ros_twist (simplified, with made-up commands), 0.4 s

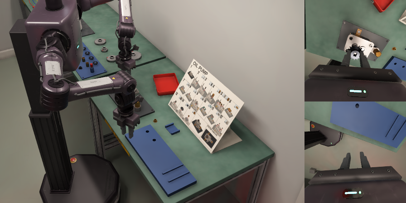R 373 -346 171, 0 1 -100, 82 -58 0, 29. L 338 126 142, -1 0 -100, 72 -69 -1, 27. Base. Camera 490 -1447 1256, 0 77 -63, 100 0 0

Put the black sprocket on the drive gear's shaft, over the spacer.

right_twist: {linear: {x: 0.000, y: -0.001, z: 0.000}, angular: {x: 0.00, y: 0.00, z: 0.00}}
right_gripper: {position: 0.029}
left_twist: {linear: {x: -0.002, y: 0.006, z: -0.010}, angular: {x: 0.00, y: -0.02, z: 0.00}}
left_gripper: {position: 0.001}
cmd_vel: {linear: {x: 0.000, y: 0.000}, angular: {z: 0.000}}
